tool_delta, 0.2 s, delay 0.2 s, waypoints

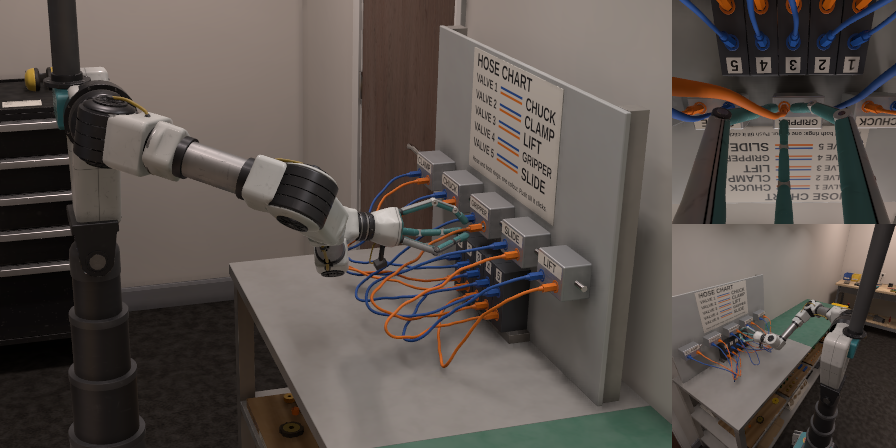R 267 810 2179, 95 13 28, -18 -50 84, 21, tips 0 -17 200, 15 9 200, -14 8 199. Base. Camera 1025, 0 34 94, 100 -1 0

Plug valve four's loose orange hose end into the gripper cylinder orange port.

R501500500500500500479t500511500i490494500m508496500 B500501500
